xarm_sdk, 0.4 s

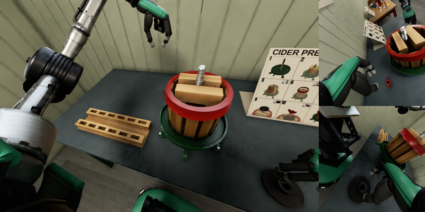R 351 -270 87, 0 0 -100, 1 100 0, 62, tips 15 8 124, 23 85 125, 6 85 126, -10 40 66, -21 39 60. L 608 230 321, 0 0 -100, -42 91 0, 26, tips 14 -22 124, 24 -62 125, 7 -62 125, -10 -42 56, -21 -41 51. Base. Camera 177 34 468, 60 32 -73, 38 -92 -9
right.set_servo_cartesian([350.7, -269.6, 86.5, 180.0, 0.0, 179.6])
right.set_gripper_position(548)
right.move_thumb(15.2, 8.3, 124.2)
right.move_index(23.5, 85.1, 125.5)
right.move_middle(6.2, 85.3, 125.5)
right.move_ring(-9.8, 40.2, 66.4)
right.move_little(-21.4, 39.0, 59.8)
left.set_servo_cartesian([607.9, 229.6, 321.1, 179.8, 0.2, -155.4])
left.set_gripper_position(227)
left.move_thumb(14.4, -21.7, 124.0)
left.move_index(24.1, -62.4, 125.0)
left.move_middle(6.8, -62.2, 125.0)
left.move_ring(-9.9, -42.3, 56.0)
left.move_little(-21.2, -41.1, 51.3)
base.move(0.0, 0.0, 0.0)

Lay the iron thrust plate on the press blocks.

right.set_servo_cartesian([349.8, -270.9, 83.7, 180.1, 0.0, 179.7])
right.set_gripper_position(547)
right.move_thumb(15.3, 8.0, 124.2)
right.move_index(23.5, 84.8, 125.4)
right.move_middle(6.2, 84.8, 125.0)
right.move_ring(-9.9, 40.2, 65.9)
right.move_little(-21.2, 39.4, 59.7)
left.set_servo_cartesian([607.8, 229.9, 321.2, 179.8, 0.2, -155.4])
left.set_gripper_position(229)
left.move_thumb(14.6, -21.9, 124.0)
left.move_index(24.1, -63.1, 125.0)
left.move_middle(6.8, -62.7, 125.0)
left.move_ring(-10.0, -42.5, 55.6)
left.move_little(-21.3, -41.1, 51.5)
